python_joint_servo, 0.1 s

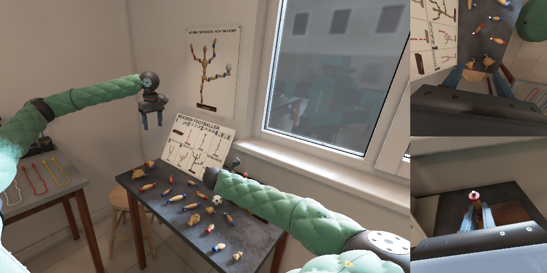R joints 95 29 -106 109 -153 80 -89, 877 -28 94, 87 -10 -48, -4 -99 14, 16. L joints 107 64 -87 107 102 -105 -45, 707 402 287, 0 0 -100, -100 0 0, 66. Torso joints 476. Camera 216 -413 630, 66 64 -39, 70 -72 2
right.servo_j([1.666, 0.513, -1.850, 1.904, -2.678, 1.391, -1.547])
right.gripper.move(0.016)
left.servo_j([1.866, 1.116, -1.520, 1.868, 1.780, -1.825, -0.790])
left.gripper.move(0.066)
torso.move(0.476)

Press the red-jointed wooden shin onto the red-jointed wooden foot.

right.servo_j([1.665, 0.513, -1.850, 1.902, -2.677, 1.389, -1.548])
right.gripper.move(0.000)
